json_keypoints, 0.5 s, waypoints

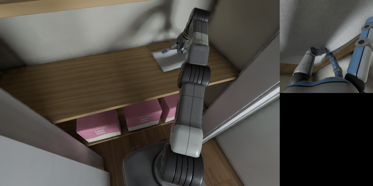R 554 -265 871, 36 -5 -93, 93 1 36, 1, tips 0 -5 122, 99 0 106, 0 9 123, -96 0 108. Camera 12 127 1338, 55 -16 -82, -28 -96 0
{"arm": {"points": [510.5, -258.4, 983.2, 543.9, -264.9, 867.6, 563.3, -264.8, 875.1], "thumb": [0.0, -4.9, 121.6], "index": [98.7, 0.0, 106.1], "middle": [0.0, 9.3, 122.8], "ring": [-95.6, 0.0, 108.2]}}

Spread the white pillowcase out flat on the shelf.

{"arm": {"points": [504.9, -262.4, 992.3, 545.9, -267.4, 879.2, 564.1, -267.2, 887.5], "thumb": [0.0, -2.5, 120.3], "index": [99.3, 0.0, 105.4], "middle": [0.0, -0.3, 117.7], "ring": [-98.0, 0.0, 106.5]}}
